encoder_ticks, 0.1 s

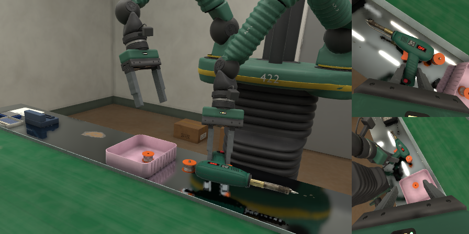R joints 51 34 25 111 15 43 -110, 433 -293 183, 14 39 -91, 94 -34 0, 80. L joints -26 57 25 104 -82 39 127, 431 -82 42, 38 10 -92, 25 -97 0, 38. Torso joints 605. Camera 1124 60 373, -89 -35 -29, -38 92 5
2623,2431,2338,3316,2223,2538,795,80,1748,2694,2336,3232,1117,2493,3495,38,605

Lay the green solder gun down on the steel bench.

2623,2431,2338,3317,2223,2538,794,80,1735,2711,2331,3211,1112,2496,3502,29,605
